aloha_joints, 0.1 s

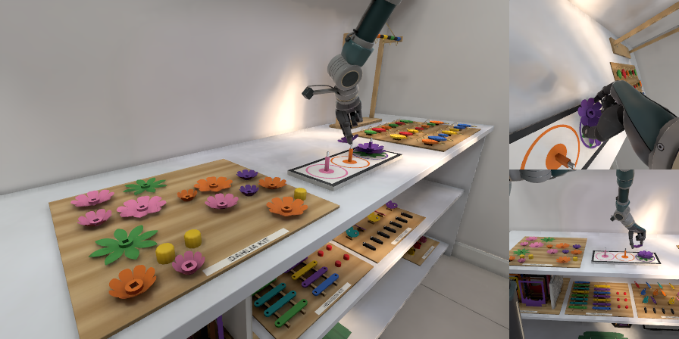R joints -62 108 -1 80 55 -39 101, 326 -671 64, -27 -8 -96, 40 -92 -3, 35, tips 15 13 124, 15 82 126, 6 43 69, -10 41 61, -21 40 55. Torso joints 777. Base. Camera 100 158 261, 54 -77 -35, -82 -57 -2
[-1.076, 1.876, -0.015, 1.405, 0.952, -0.680, 1.769, 0.36, 0.015, 0.013, 0.124, 0.015, 0.082, 0.126, 0.006, 0.043, 0.069, -0.010, 0.041, 0.061, -0.021, 0.040, 0.055, 0.777, 0.000, 0.000, 0.000]

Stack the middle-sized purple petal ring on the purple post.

[-1.108, 1.881, 0.006, 1.396, 0.951, -0.674, 1.776, 0.21, 0.015, 0.016, 0.124, 0.015, 0.079, 0.126, 0.006, 0.043, 0.069, -0.010, 0.041, 0.061, -0.021, 0.040, 0.055, 0.799, 0.000, 0.000, 0.000]
